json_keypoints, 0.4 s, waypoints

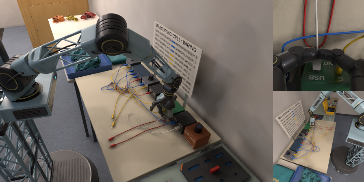R 780 -60 40, -9 -2 -100, -23 97 0, 0, tips 0 -13 158, 30 95 176, 0 7 160, -30 95 176. Base. Camera 413 -843 909, 19 76 -62, 97 -23 1
{"arm": {"points": [790.1, -57.2, 159.7, 781.9, -69.6, 40.2, 777.3, -50.2, 40.2], "thumb": [0.0, -13.3, 158.0], "index": [30.3, 94.6, 176.4], "middle": [0.0, 7.1, 160.5], "ring": [-30.3, 95.0, 175.9]}, "base": [0.0, 0.0, 0.000]}

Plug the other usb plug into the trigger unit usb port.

{"arm": {"points": [800.0, -51.5, 161.8, 792.7, -64.5, 42.3, 787.0, -45.3, 42.2], "thumb": [0.0, -6.3, 153.8], "index": [30.3, 94.4, 176.5], "middle": [0.0, -3.9, 153.8], "ring": [-30.3, 95.9, 176.0]}, "base": [0.1, 0.0, 0.000]}
